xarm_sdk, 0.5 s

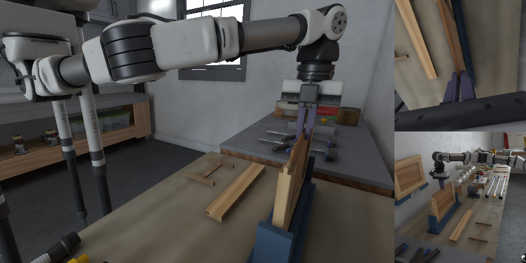R 827 290 1049, 0 0 -100, 100 1 0, 5. Base. Camera 877 -206 1188, -55 78 -30, 81 58 0
arm.set_servo_cartesian([826.8, 290.5, 1048.9, -180.0, 0.1, 90.7])
arm.set_gripper_position(42)
base.move(0.0, 0.0, 0.0)

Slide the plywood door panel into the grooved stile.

arm.set_servo_cartesian([826.8, 291.7, 1039.1, -180.0, 0.1, 90.7])
arm.set_gripper_position(0)
